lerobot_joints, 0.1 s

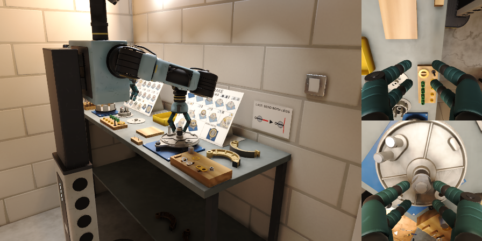R joints 72 23 -92 99 74 -88 118, 401 -41 104, -5 -7 -100, 76 -65 0, 36, tips 19 -26 131, 19 26 131, -19 26 131, -19 -26 131. L joints 82 99 -89 140 -95 85 -137, 303 335 200, 0 0 -100, -100 -3 0, 32, tips 19 24 131, 19 -24 131, -19 -24 131, -19 23 131. Torso joints 812. Base. Camera -319 -1090 527, 55 79 -29, 82 -57 0
{"right_j1.pos": 71.8, "right_j2.pos": 22.8, "right_j3.pos": -92.2, "right_j4.pos": 99.2, "right_j5.pos": 74.0, "right_j6.pos": -87.9, "right_j7.pos": 117.9, "right_grip.pos": 32, "right_thumb_x.pos": 18.6, "right_thumb_y.pos": -26.4, "right_thumb_z.pos": 130.7, "right_index_x.pos": 18.6, "right_index_y.pos": 25.8, "right_index_z.pos": 130.6, "right_middle_x.pos": -18.6, "right_middle_y.pos": 26.4, "right_middle_z.pos": 131.3, "right_ring_x.pos": -18.6, "right_ring_y.pos": -26.5, "right_ring_z.pos": 131.2, "left_j1.pos": 82.0, "left_j2.pos": 99.1, "left_j3.pos": -89.2, "left_j4.pos": 140.0, "left_j5.pos": -94.7, "left_j6.pos": 84.8, "left_j7.pos": -137.4, "left_grip.pos": 28, "left_thumb_x.pos": 18.9, "left_thumb_y.pos": 23.8, "left_thumb_z.pos": 131.2, "left_index_x.pos": 18.6, "left_index_y.pos": -24.1, "left_index_z.pos": 131.4, "left_middle_x.pos": -18.6, "left_middle_y.pos": -23.6, "left_middle_z.pos": 130.7, "left_ring_x.pos": -18.6, "left_ring_y.pos": 23.4, "left_ring_z.pos": 131.0, "t1.pos": 812.1, "forward.pos": 0.0, "left.pos": 0.0, "turn_left.pos": 0.0}

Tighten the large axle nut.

{"right_j1.pos": 73.4, "right_j2.pos": 22.9, "right_j3.pos": -94.0, "right_j4.pos": 99.3, "right_j5.pos": 73.8, "right_j6.pos": -87.2, "right_j7.pos": 99.2, "right_grip.pos": 33, "right_thumb_x.pos": 18.6, "right_thumb_y.pos": -25.9, "right_thumb_z.pos": 130.8, "right_index_x.pos": 18.6, "right_index_y.pos": 26.2, "right_index_z.pos": 130.7, "right_middle_x.pos": -18.6, "right_middle_y.pos": 26.6, "right_middle_z.pos": 131.0, "right_ring_x.pos": -18.6, "right_ring_y.pos": -27.0, "right_ring_z.pos": 130.5, "left_j1.pos": 82.0, "left_j2.pos": 99.1, "left_j3.pos": -89.2, "left_j4.pos": 140.0, "left_j5.pos": -94.7, "left_j6.pos": 84.8, "left_j7.pos": -137.3, "left_grip.pos": 28, "left_thumb_x.pos": 18.4, "left_thumb_y.pos": 24.4, "left_thumb_z.pos": 131.1, "left_index_x.pos": 18.6, "left_index_y.pos": -24.0, "left_index_z.pos": 131.4, "left_middle_x.pos": -18.6, "left_middle_y.pos": -24.2, "left_middle_z.pos": 130.8, "left_ring_x.pos": -18.6, "left_ring_y.pos": 23.9, "left_ring_z.pos": 131.1, "t1.pos": 812.0, "forward.pos": 0.2, "left.pos": 0.0, "turn_left.pos": 0.0}
